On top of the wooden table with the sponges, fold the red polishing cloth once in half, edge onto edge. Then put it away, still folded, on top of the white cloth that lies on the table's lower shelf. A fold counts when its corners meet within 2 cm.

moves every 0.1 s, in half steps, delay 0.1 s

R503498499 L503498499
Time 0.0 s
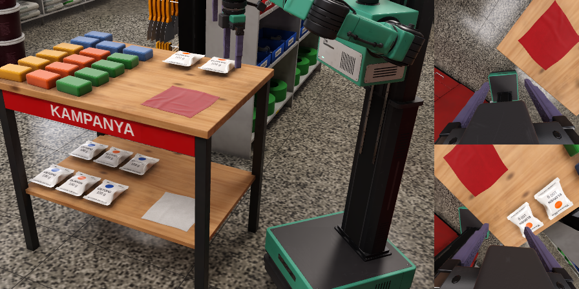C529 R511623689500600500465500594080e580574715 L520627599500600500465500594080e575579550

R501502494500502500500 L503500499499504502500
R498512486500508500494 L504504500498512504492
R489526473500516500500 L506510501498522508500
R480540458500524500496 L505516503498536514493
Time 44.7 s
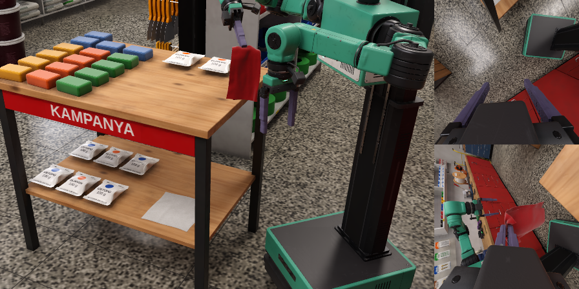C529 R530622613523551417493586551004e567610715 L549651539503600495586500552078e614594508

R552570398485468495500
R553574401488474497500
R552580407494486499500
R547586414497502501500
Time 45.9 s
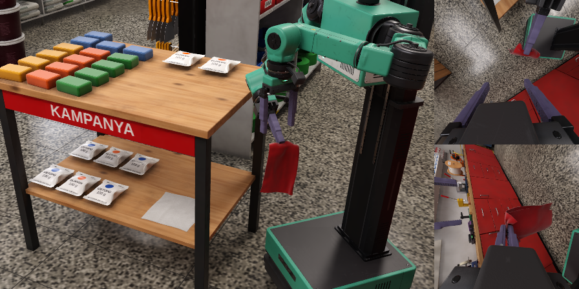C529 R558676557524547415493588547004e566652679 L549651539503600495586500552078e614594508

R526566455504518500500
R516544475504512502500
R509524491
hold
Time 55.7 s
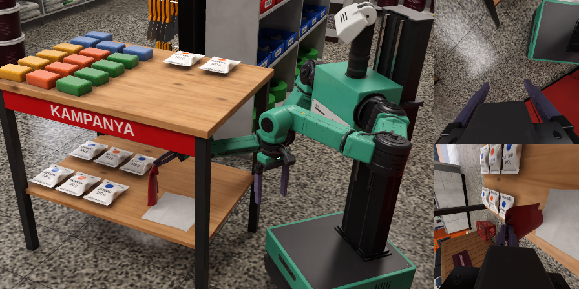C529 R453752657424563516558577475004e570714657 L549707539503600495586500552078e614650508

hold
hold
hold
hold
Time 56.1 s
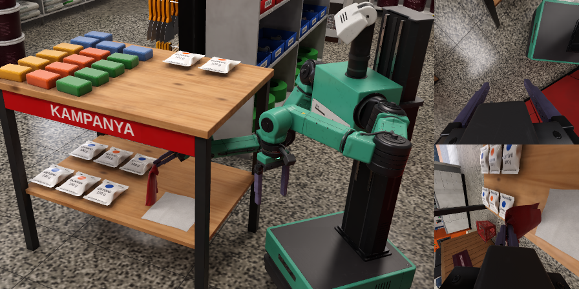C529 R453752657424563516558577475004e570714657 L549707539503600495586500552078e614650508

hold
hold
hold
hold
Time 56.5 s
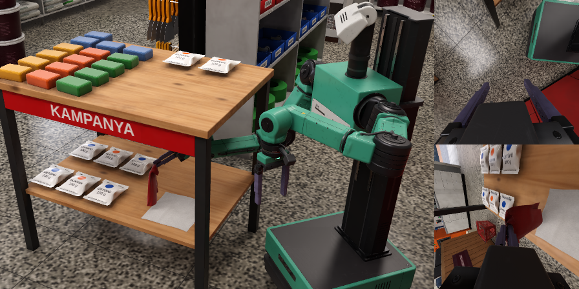C529 R453752657424563516558577475004e570714657 L549707539503600495586500552078e614650508

hold
hold
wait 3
R508508497498500495500
R519520493494500489500
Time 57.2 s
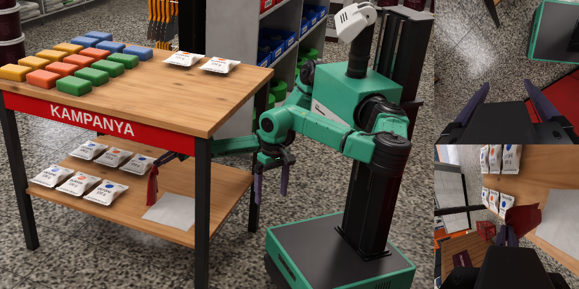C529 R453752657424563516558577475004e570714657 L549707539503600495586500552078e614650508

R534536489491502481500
R544552485488502470500
R552564482486502465500
R558566479486502465500
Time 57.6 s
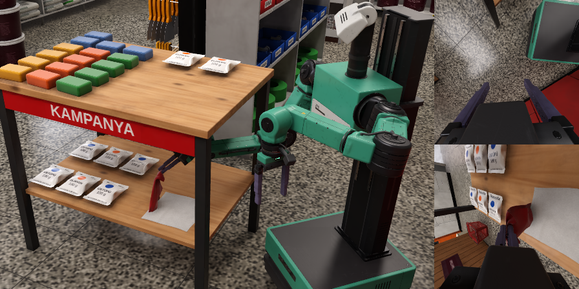C529 R459759655434574512568567470004e571714656 L549707539503600495586500552078e614650508

R559564477487502467500
R559560477488502470500
R558558474487500472500
R558556474488500474500e503500499
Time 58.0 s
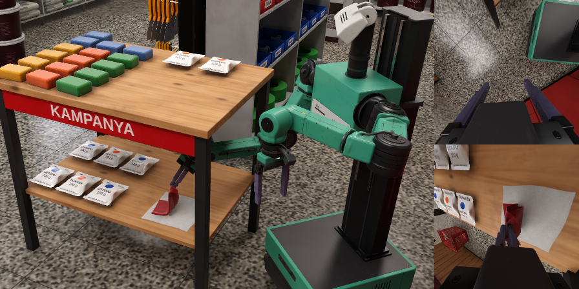C529 R471773650453588505581545464004e572714653 L549707539503600495586500552078e614650508

R558554476488500474500
R557552478488500474500
R550550479489500475500
R543544483490500478500
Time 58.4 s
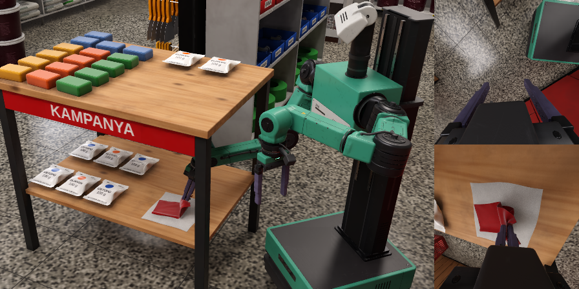C529 R483786644470595497588526460004e573714652 L549707539503600495586500552078e614650508

R533536487492500483500
R522528490493500486500
R514520493496500489500
R508510497496500494500
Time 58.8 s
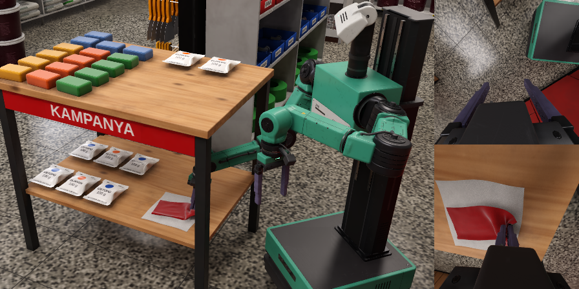C529 R490794641484598491591511459004e570713651 L549707539503600495586500552078e614650508

R504504500
hold
hold
hold
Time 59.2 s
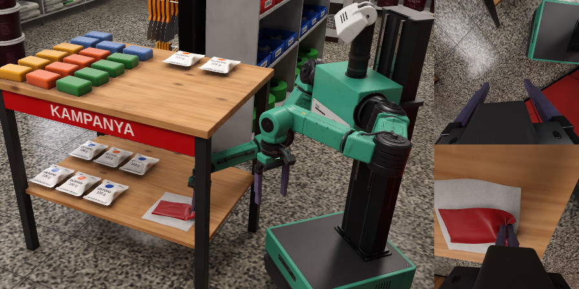C529 R491796641486599490591508459004e568712651 L549707539503600495586500552078e614650508

R503498499500500500510
R505498498500500500513
R510498498
R512496497500500500514
R513496495
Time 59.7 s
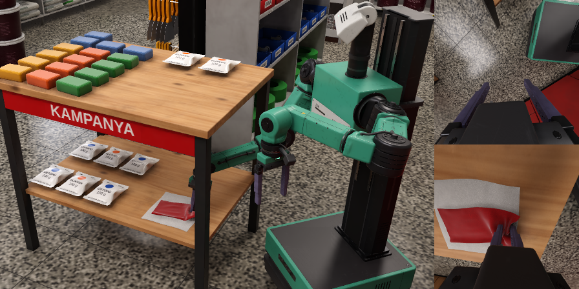C529 R492796640486599490591508459017e570713651 L549707539503600495586500552078e614650508

R513496495500500500510
R513498495
R511494496
R508482497
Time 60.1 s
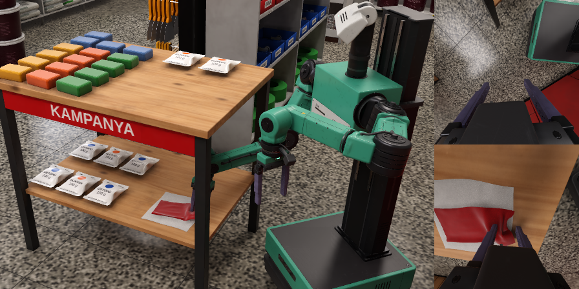C529 R495795639486599490591508459041e573714650 L549707539503600495586500552078e614650508

R510466498503500504509
R514446493506500511500
R523430489508500517514
R533424487508500521500
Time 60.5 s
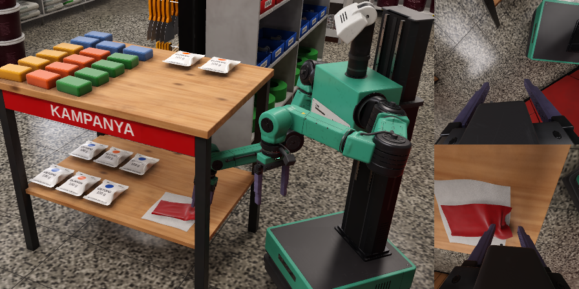C529 R497789638483598492591513460050e579716649 L549707539503600495586500552078e614650508

R538428485511500523506e580512493
R533446487509500519500e562506500
R523466489507500514500e540504510
R511482494e517502510
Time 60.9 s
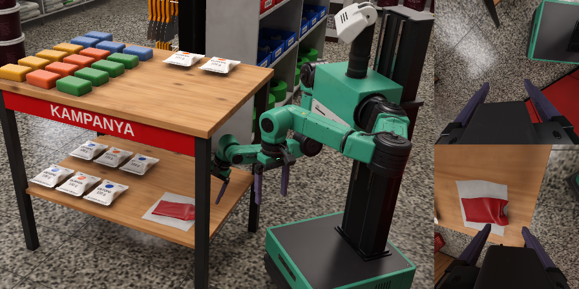C529 R504774635468595498587529461070e596719648 L549707539503600495586500552078e614650508

hold
hold
hold
R506502501504496500500
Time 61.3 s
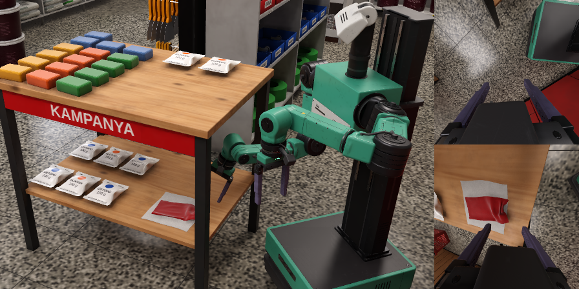C529 R505772634465594500586532461070e598719649 L549707539503600495586500552078e614650508

R514508502512492499503
R526514501522488499500
R536518499531484499505
R545522499537480502500
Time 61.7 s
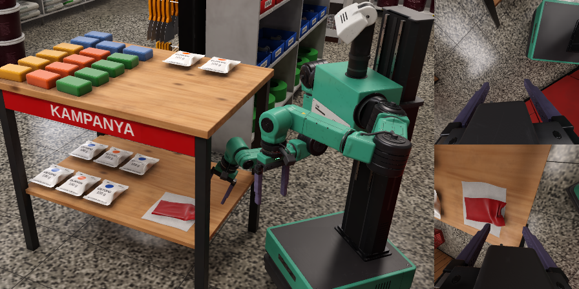C529 R509774635465593508589536472075e600719650 L549707539503600495586500552078e614650508

R548524500540478505500
R550526501539478507500
R548526500540478510503
R548526500539480511500
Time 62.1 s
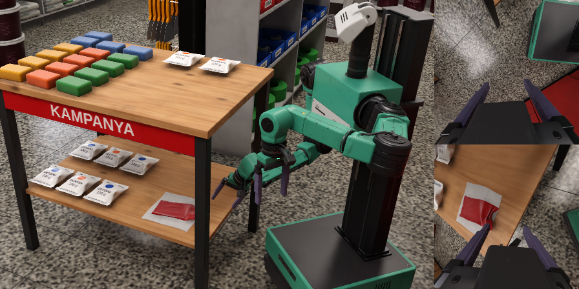C529 R519780634459586529590544497078e606719652 L549707539503600495586500552078e614650508

R547526502535482514500
R546524501532484517500
R541520502527484517500
R530514501518488513500
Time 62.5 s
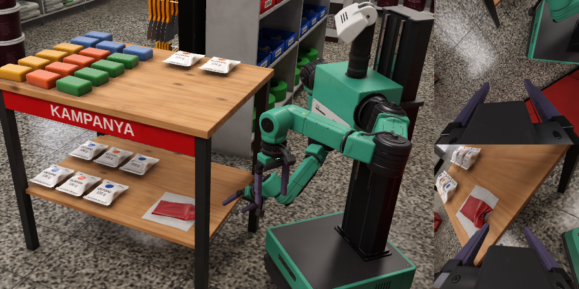C529 R529785634445571544583551522078e611718656 L549707539503600495586500552078e614650508

R519510502512494508500
R508504502505498504500
hold
hold
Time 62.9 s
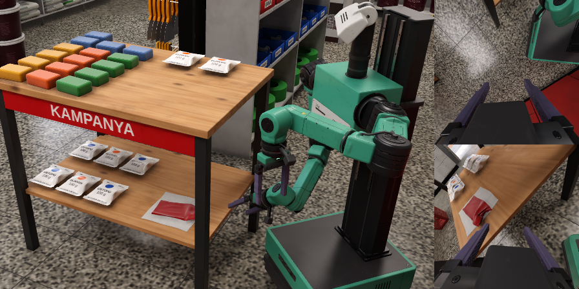C529 R533787634439565546579554529078e611718657 L549707539503600495586500552078e614650508

R500500500500500500500
hold
hold
hold
hold
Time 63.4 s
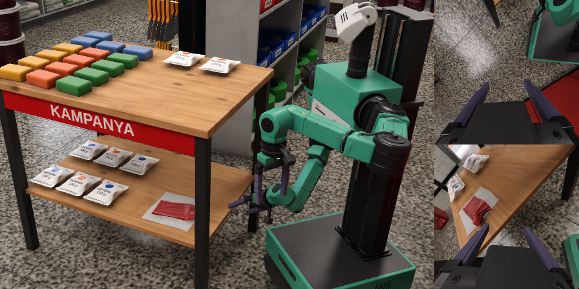C529 R533787634439565546579554529078e611718657 L549707539503600495586500552078e614650508

hold
hold
hold
hold
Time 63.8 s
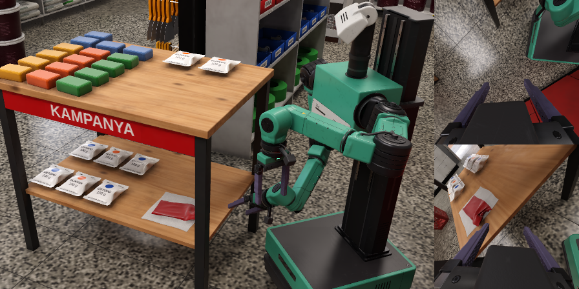C529 R533787634439565546579554529078e611718657 L549707539503600495586500552078e614650508

hold
hold
hold
hold
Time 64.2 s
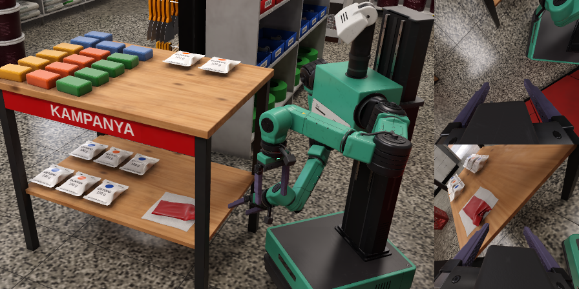C529 R533787634439565546579554529078e611718657 L549707539503600495586500552078e614650508

done
